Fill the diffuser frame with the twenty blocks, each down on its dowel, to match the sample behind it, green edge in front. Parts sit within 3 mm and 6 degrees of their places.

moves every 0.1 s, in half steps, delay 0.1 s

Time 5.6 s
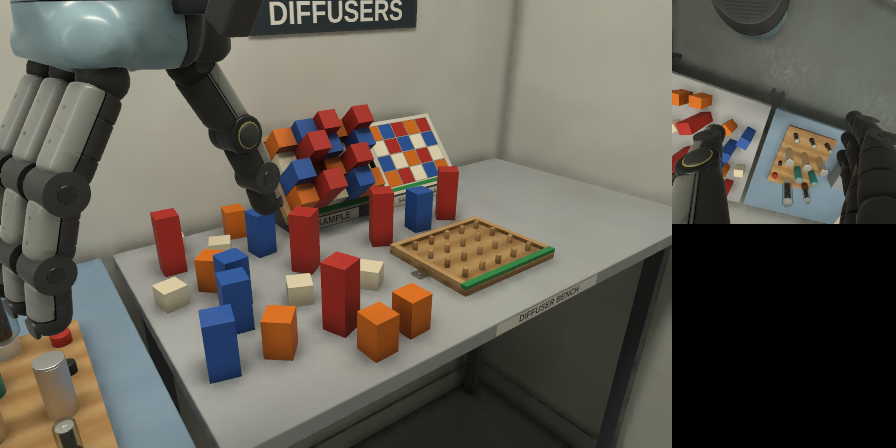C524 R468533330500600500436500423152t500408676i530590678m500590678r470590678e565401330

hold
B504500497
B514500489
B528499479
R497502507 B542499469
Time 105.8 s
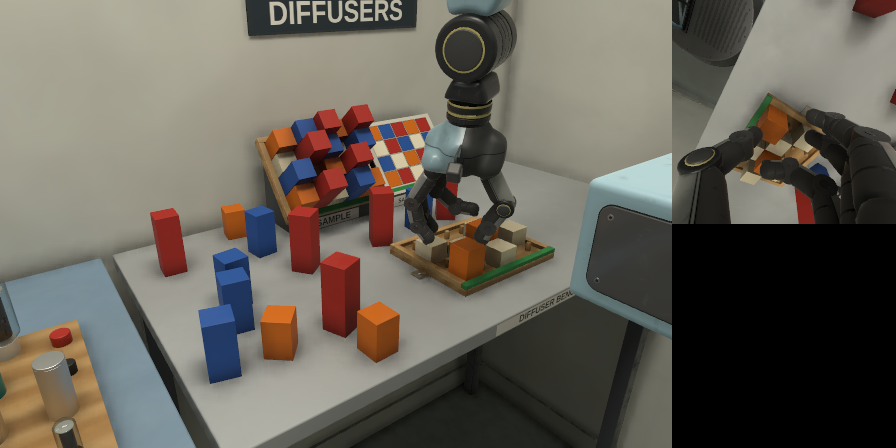C524 R542579428501599516407495535056t500459676i530537678m500539678r470483649e548398389

R462500451498464498500
R466498451498464500500
R468500453498462500500
R467500455500462500500
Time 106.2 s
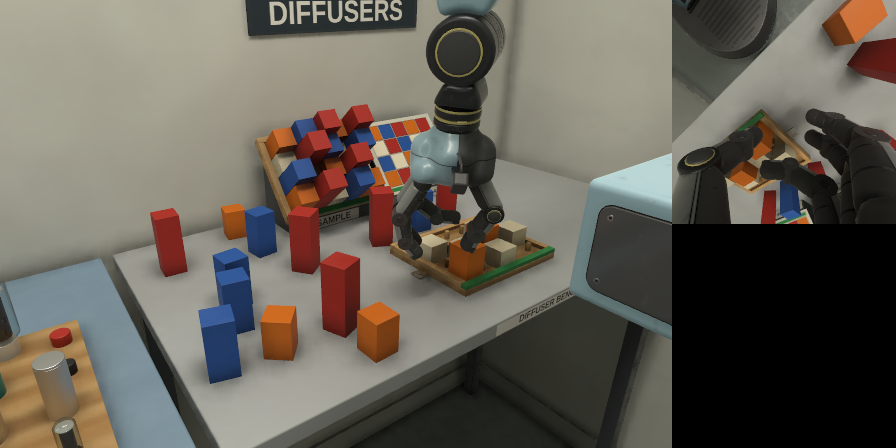C524 R535579418498599515401496509056t500459676i530537678m500539678r470483649e544397383

R463500457500462500500
R461498457500462498500
R461498457498462498500
R459498455498462500500
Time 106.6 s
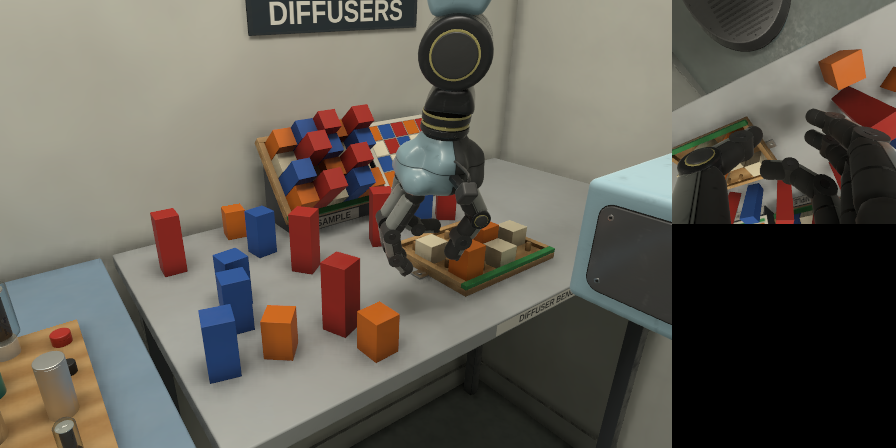C524 R527578410495599514402498482056t500459676i530537678m500539678r470483649e539397377

R460500451500462500500
R458502447500462500500
R454504442500464500500
R456504444498466498500
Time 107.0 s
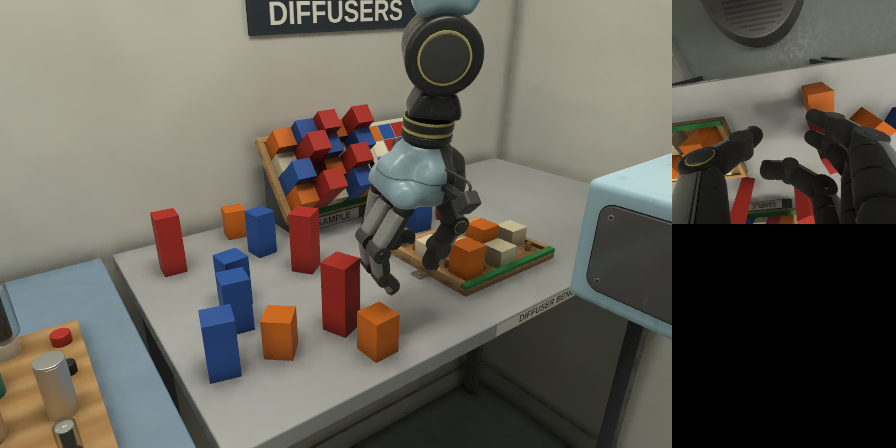C524 R518579399492599512410498457056t500459676i530537678m500539678r470483649e534397370

R460504449498470498500
R469516461500476500500
R480530474500484502500
R491540487500492500500
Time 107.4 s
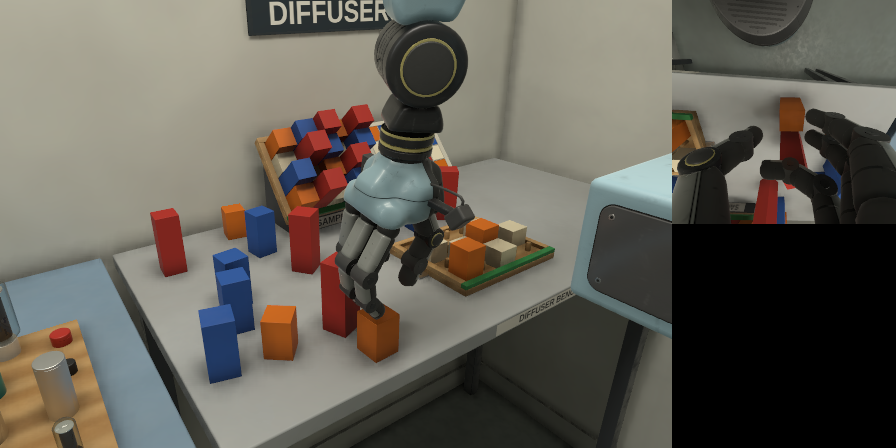C524 R511582390490599510419498441056t500459676i530537678m500539678r470483649e527400364

R496542498
R498536498
R498528498
R498516498
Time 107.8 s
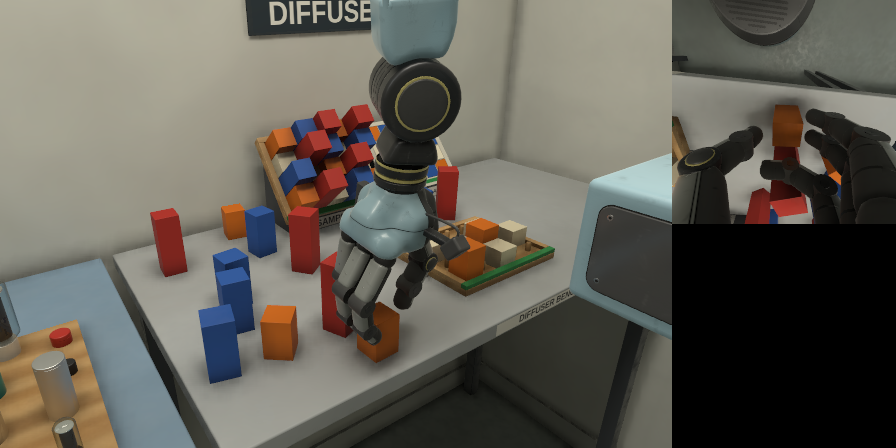C524 R510589390491599510420499441056t500459676i530537678m500539678r470483649e518407363

R502506500
hold
hold
Rt500512500m500491500
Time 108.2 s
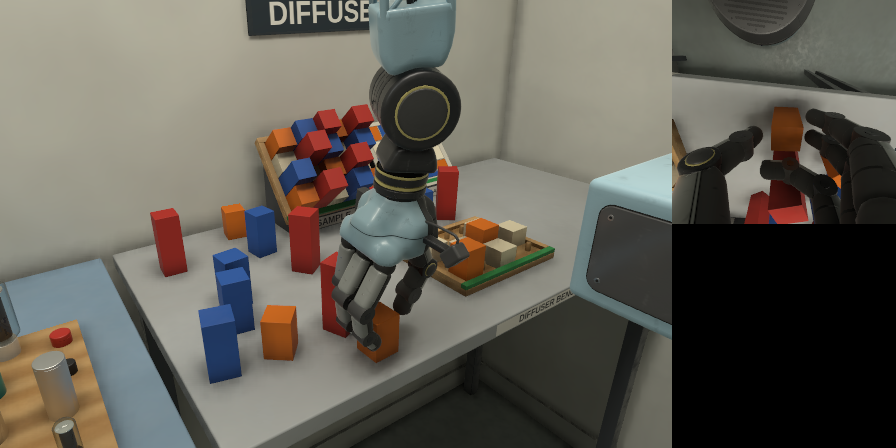C524 R511590390491599510420499441056t500459676i530537678m500539678r470483649e517408363

hold
Rm500491500
Rm500492500
Rt500503500m500492500
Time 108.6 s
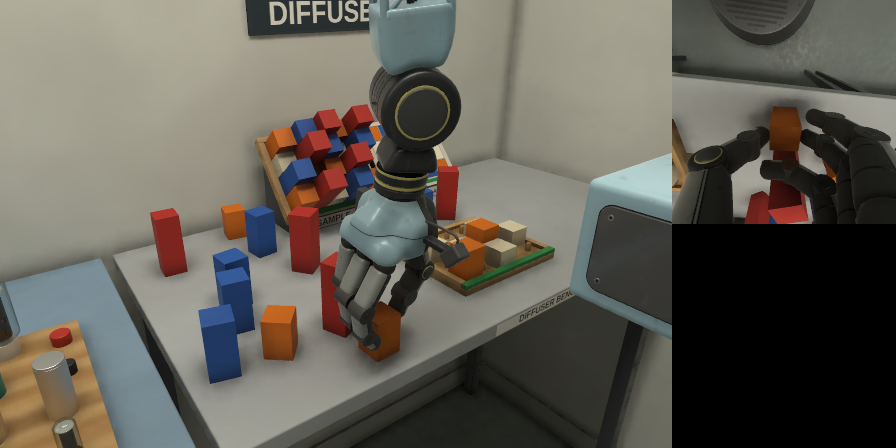C524 R510590390491599510420499441037t500469676i530537678m500529679r470483649e517408363

Rt500504499m500491499
Rt500506499m500490499
Rt500508498m500488497
Rt500510497m500487496
Rt500512497m500487496
Rt500513496
hold
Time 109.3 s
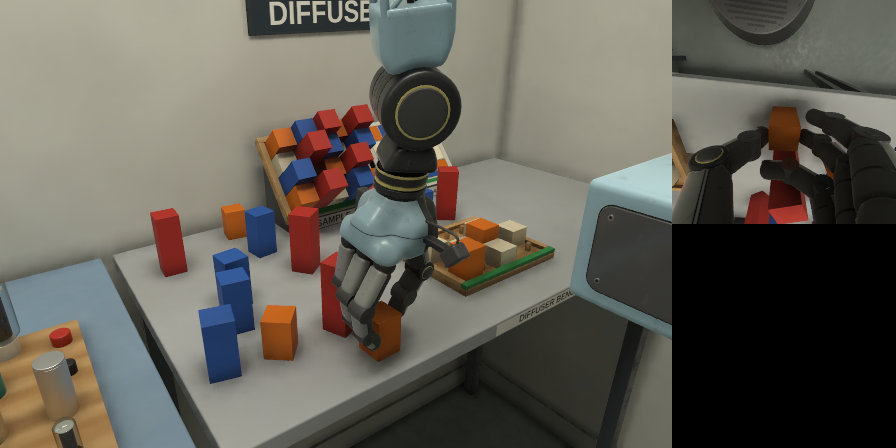C524 R510590390490599510420498441034t500470676i530537678m500528679r470483649e517408363

R500498500
R500490500
R500478500
R500464500
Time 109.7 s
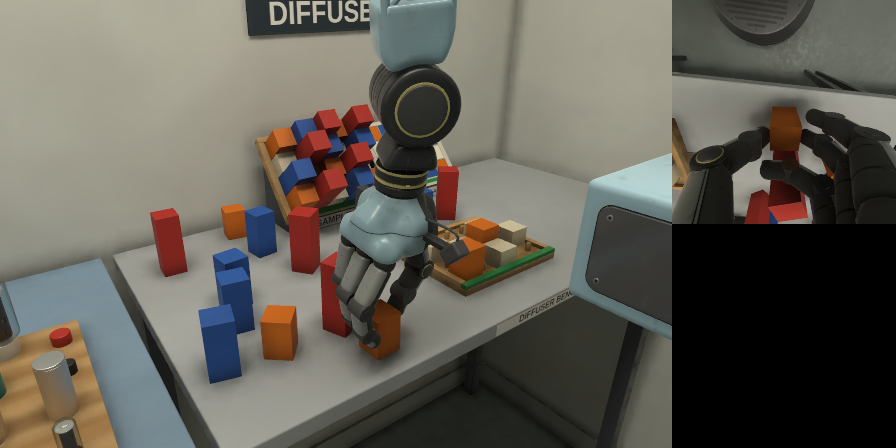C524 R510588390490599510420498441034t500471676i530537678m500529679r470483649e519406363

R500454500
R500434498
R502418498
R506410500
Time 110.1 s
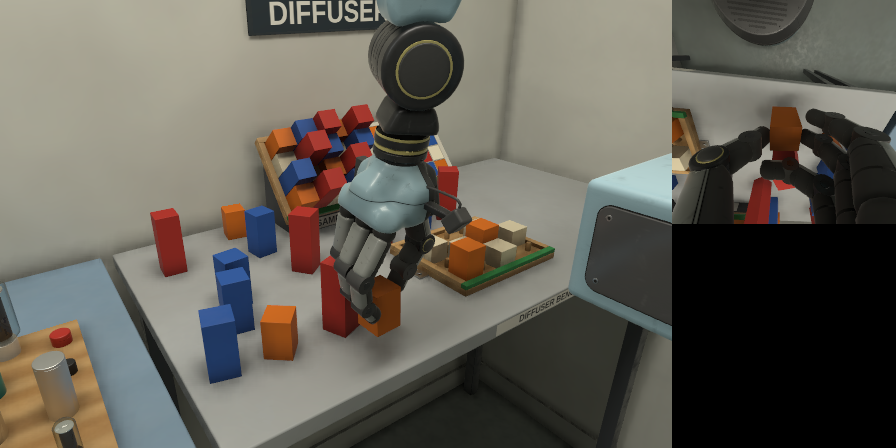C524 R510575389490599511420499441034t500471676i530537678m500529679r470483649e535394364

R508414505e627440516
R509416511e620448503
R515414515e614452485
R526420522e598458474
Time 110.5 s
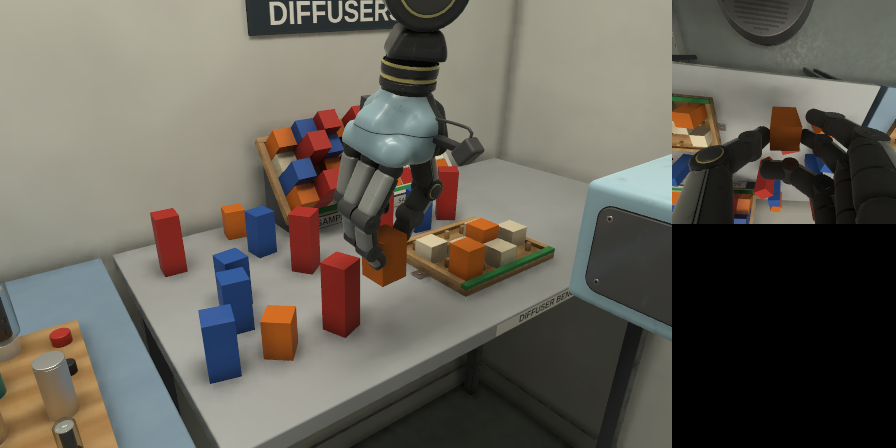C524 R513558391490599511420499441034t500471676i530537678m500529679r470483649e559383363

R536438533e582470480
R547460546498502500500e565482495
R560482557e551490510
R569496562e542496521
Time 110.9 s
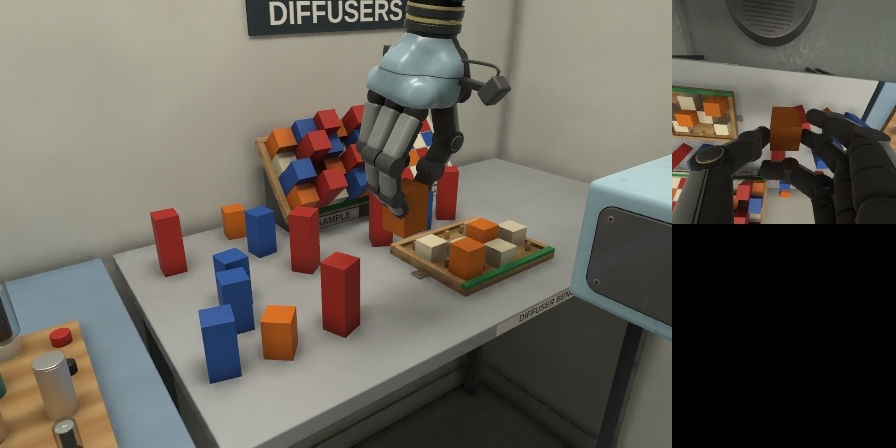C524 R522548400490599510419498441034t500471676i530537678m500529679r470483649e574378361

R573510564e533502535
R575516568500502500500e529506542
R577520568e530510549
R579522568500502500500e532512551
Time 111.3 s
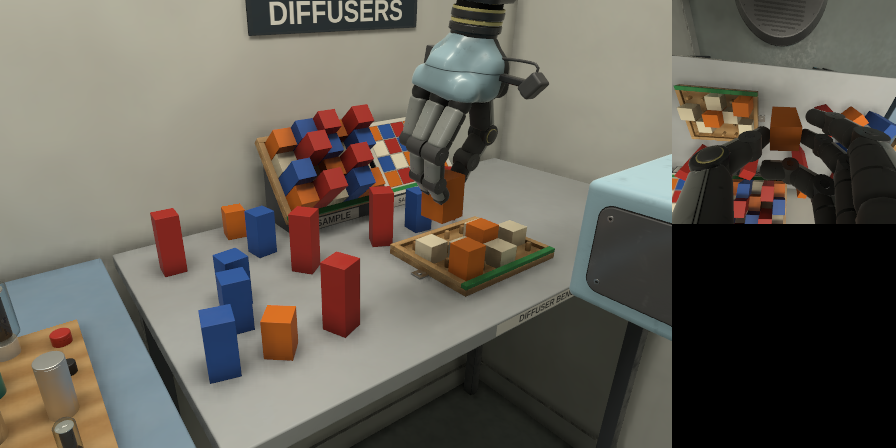C524 R537551413490599510419497442034t500471676i530537678m500529679r470483649e581379369

R581526569500502500500
R579528570
R579526572
R580520575502502500500
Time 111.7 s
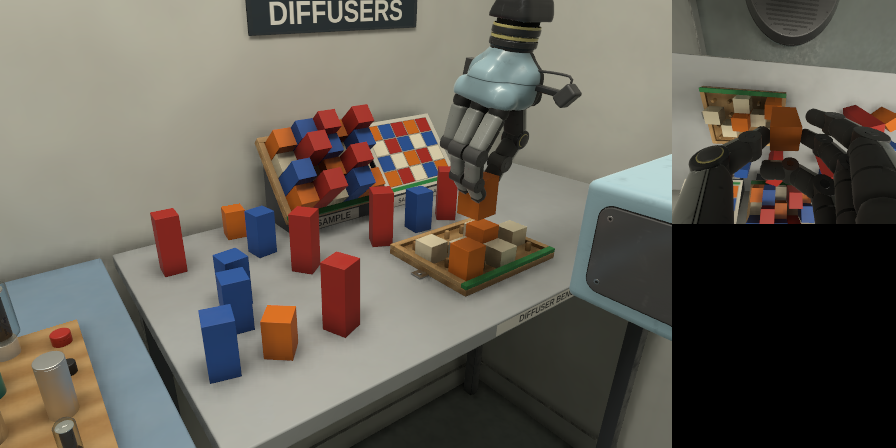C524 R553557428490599509418497442034t500471676i530537678m500529679r470483649e590383382

R581518571
R581520569
R581524565500502498500
R579526562
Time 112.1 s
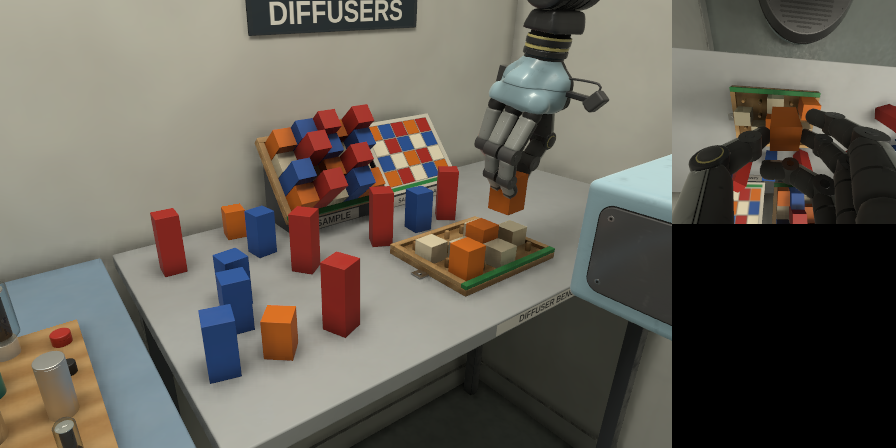C524 R570561442489599509418497443034t500471676i530537678m500529679r470483649e602388392

R572522558
R562520549502502500500
R547524538
R532534527
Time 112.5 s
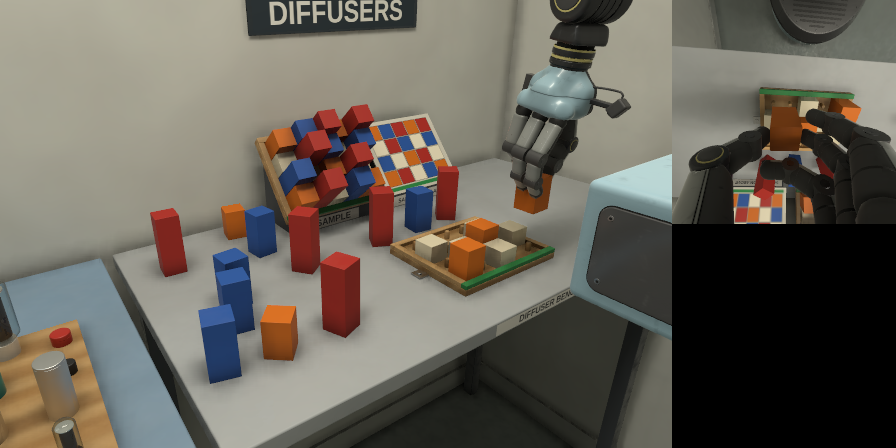C524 R583566452489599510417496444034t500471676i530537678m500529679r470483649e611393400

R515544517
R505550508
R500542504
R500528502
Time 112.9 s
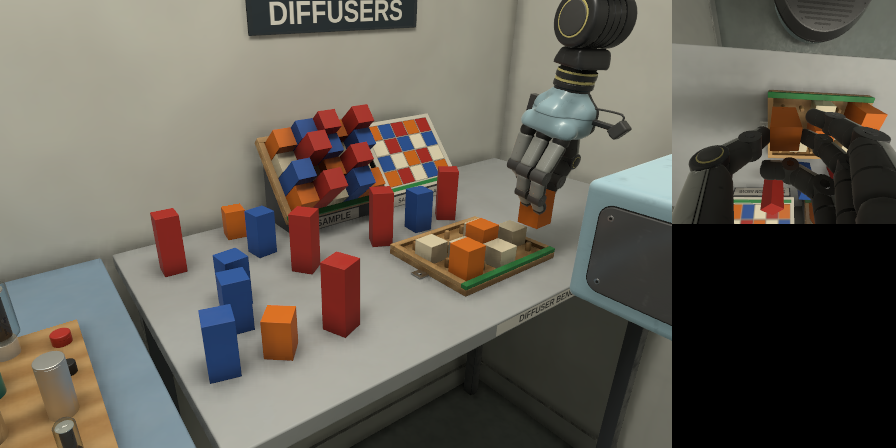C524 R585575455489599510417497444034t500471676i530537678m500529679r470483649e611400408

R500514500
hold
hold
hold
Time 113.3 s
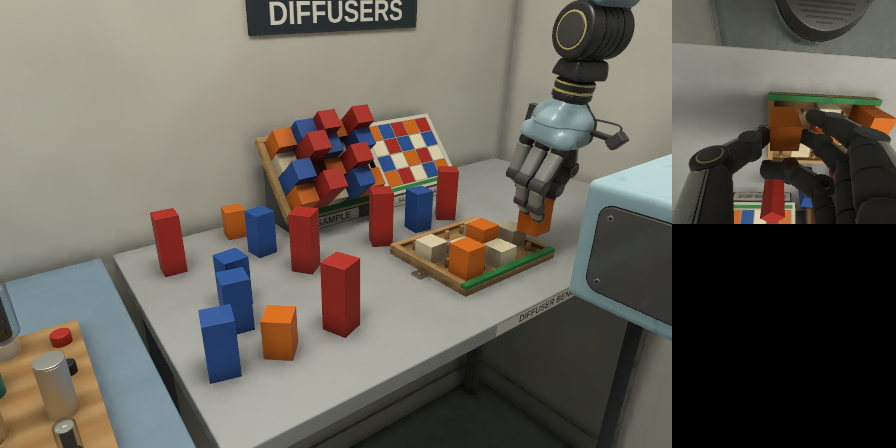C524 R585577455490599510417497444034t500471676i530537678m500529679r470483649e610401410

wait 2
R500500502498500502500
R500502502498500504500
R502504502498500504500
R500504500
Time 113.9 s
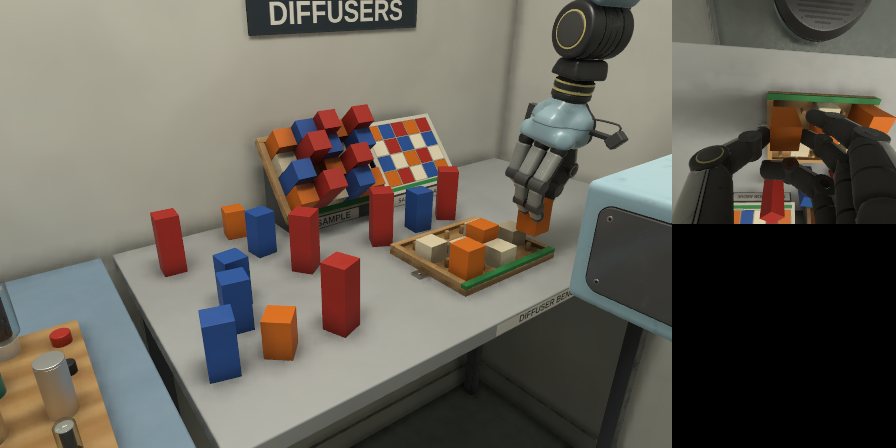C524 R585577455488599509417495444034t500471676i530537678m500529679r470483649e613402411

R498508500
R500512500
R500518502
R498522502
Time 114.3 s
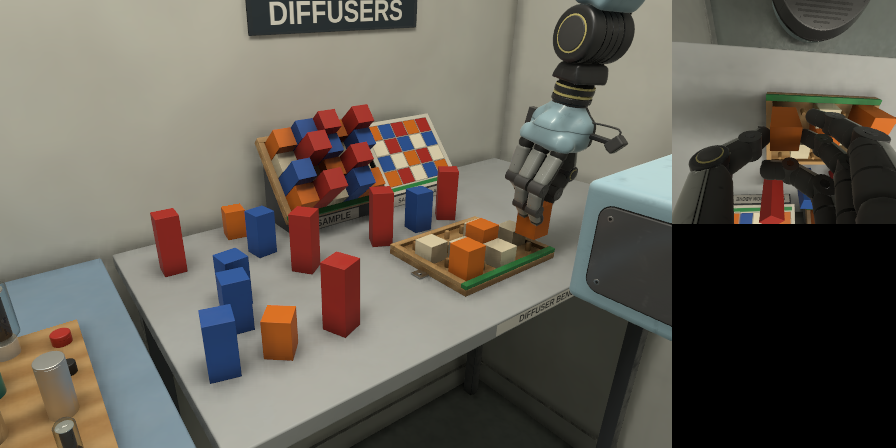C524 R585579455488599509417495444034t500471676i530537678m500529679r470483649e613403413

R496524502
R498524504
R502522502
R502520500
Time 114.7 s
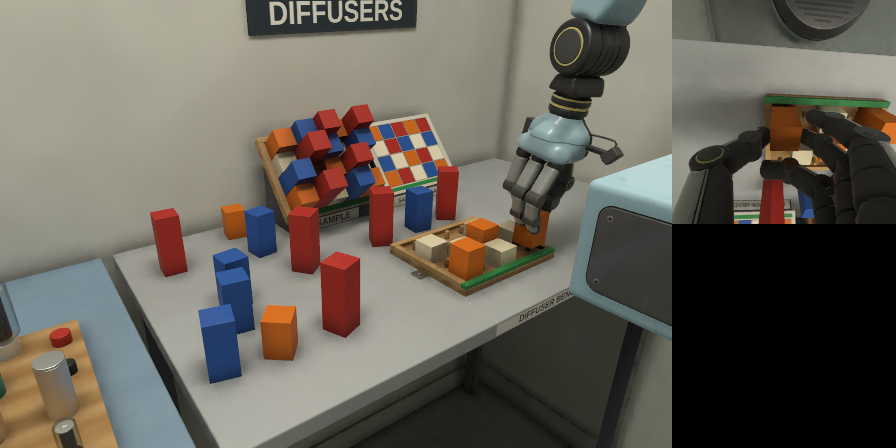C524 R584584456488599509417495444034t500471676i530537678m500529679r470483649e612407417

R500514500
R498510502
hold
R500502500
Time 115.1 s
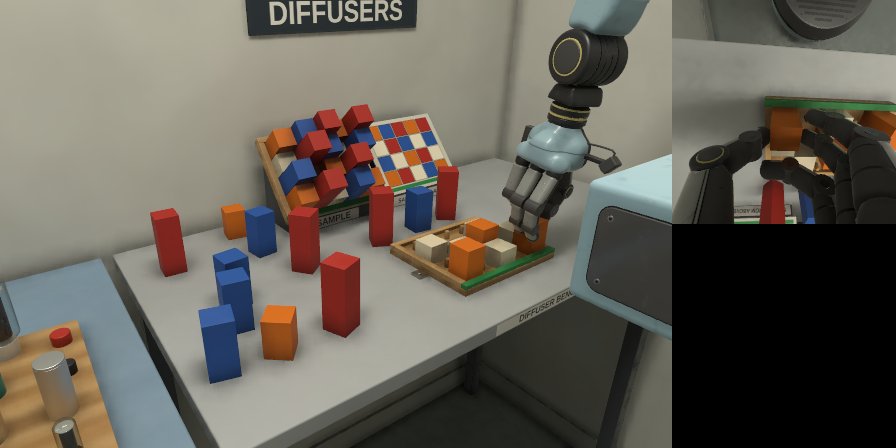C524 R584587456488599509417494444034t500472676i530537678m500530679r470483649e611409419

hold
hold
Rt500487500m500509500
Rt500485500
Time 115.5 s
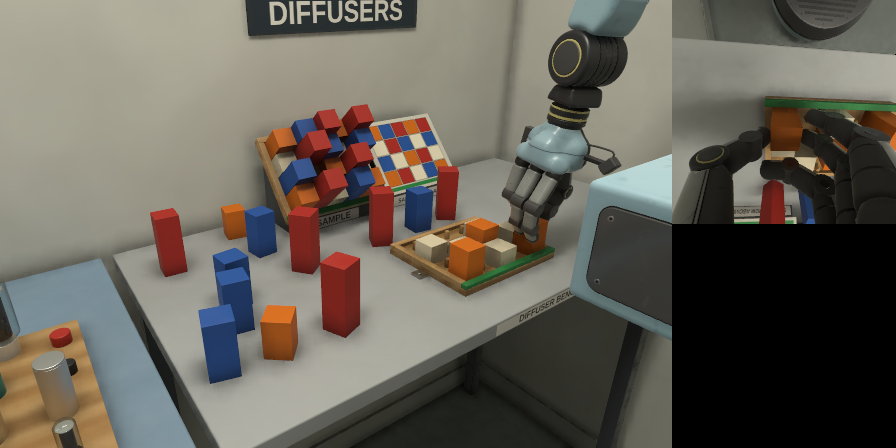C524 R584587456488599509417495444035t500472676i530537678m500530679r470483649e611409419

Rt500485500m500509500
Rt500490500m500507500
Rt500498500m500502499
Rt500501500m500500499
